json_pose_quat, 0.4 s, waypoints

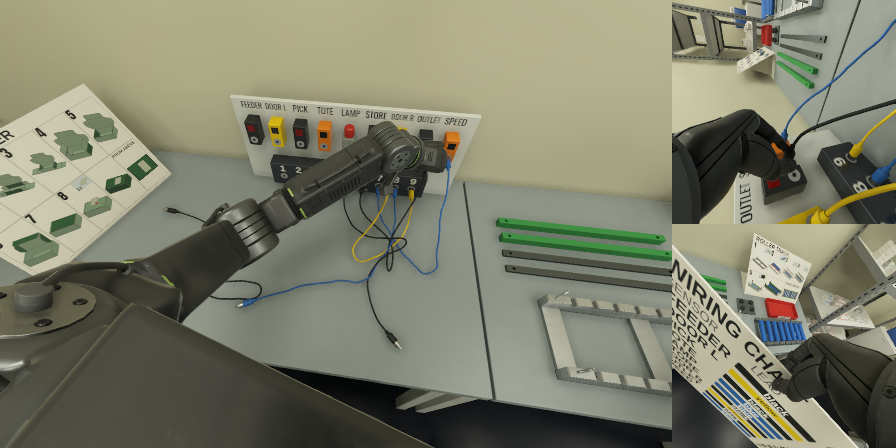R 288 -727 1273, -16 11 -98, 83 -52 -19, 0, tips 13 33 104, 18 43 105, 5 43 104, -11 41 101, -23 41 92. L 672 37 1045, 67 17 -72, -25 97 0, 2, tips 11 -29 104, 13 -50 105, 6 -38 52, -9 -36 47, -18 -35 43. Base. Head 23 54. Camera 120 25 1532, 53 23 -81, 39 -92 0
{"right": {"position": [0.288, -0.727, 1.273], "rotation": [0.086, -0.870, -0.483, 0.043], "gripper": 0.000, "thumb": [0.013, 0.033, 0.104], "index": [0.018, 0.043, 0.105], "middle": [0.005, 0.043, 0.104], "ring": [-0.011, 0.041, 0.101], "little": [-0.023, 0.041, 0.092]}, "left": {"position": [0.672, 0.037, 1.045], "rotation": [0.368, -0.118, 0.921, 0.047], "gripper": 0.002, "thumb": [0.011, -0.029, 0.104], "index": [0.013, -0.050, 0.105], "middle": [0.006, -0.038, 0.052], "ring": [-0.009, -0.036, 0.047], "little": [-0.018, -0.035, 0.043]}, "base": [0.000, 0.000, 0.000], "head": [0.400, 0.951]}

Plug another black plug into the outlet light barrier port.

{"right": {"position": [0.288, -0.727, 1.274], "rotation": [0.086, -0.871, -0.483, 0.044], "thumb": [0.015, 0.063, 0.088], "index": [0.015, 0.022, 0.093], "middle": [0.004, 0.037, 0.101], "ring": [-0.010, 0.038, 0.099]}, "left": {"position": [0.673, 0.037, 1.045], "rotation": [0.368, -0.119, 0.921, 0.047], "gripper": 0.000, "thumb": [0.013, -0.042, 0.100], "index": [0.015, -0.038, 0.101], "ring": [-0.009, -0.036, 0.046]}}
